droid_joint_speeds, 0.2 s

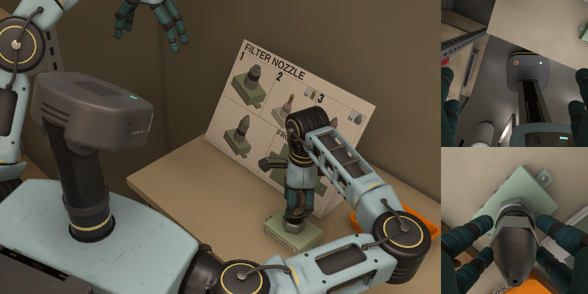R joints 88 48 -83 101 -90 96 -151, 484 -200 105, 0 0 -100, 92 40 0, 39, tips 19 -27 131, 19 28 131, -19 27 131, -19 -27 131. L joints 148 9 -129 45 -33 115 -61, 474 141 448, 0 0 -100, 0 -100 0, 112, tips 19 66 131, 19 -66 131, -19 -66 131, -19 66 131. Torso joints 659. Base. Camera -373 -413 992, 70 33 -64, 43 -90 0

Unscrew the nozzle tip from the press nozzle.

[0.02, 0.01, -0.03, 0.00, 0.01, -0.02, 0.51, 0.63, 0.000, 0.000, 0.000, 0.000, -0.007, 0.000, 0.000, -0.006, 0.000, 0.000, 0.000, 0.000, 0.01, 0.01, 0.00, 0.03, 0.00, -0.02, 0.01, 0.00, 0.000, 0.000, 0.000, 0.000, 0.000, 0.000, 0.000, 0.000, 0.000, 0.000, 0.000, 0.000, 0.004, 0.000, 0.000, 0.00]
